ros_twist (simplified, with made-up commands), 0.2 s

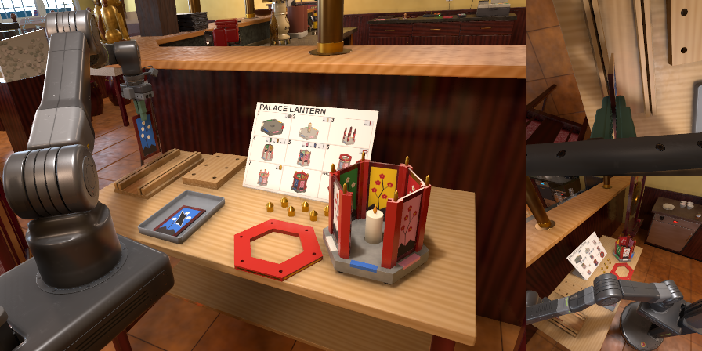R 631 462 236, 0 0 -100, 2 -100 0, 4. Base. Camera -222 -630 610, 74 51 -44, 54 -84 -7

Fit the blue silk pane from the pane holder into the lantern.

twist: {linear: {x: -0.043, y: -0.220, z: 0.066}, angular: {x: 0.01, y: -0.01, z: -0.38}}
gripper: {position: 0.000}
cmd_vel: {linear: {x: 0.000, y: 0.000}, angular: {z: 0.00}}
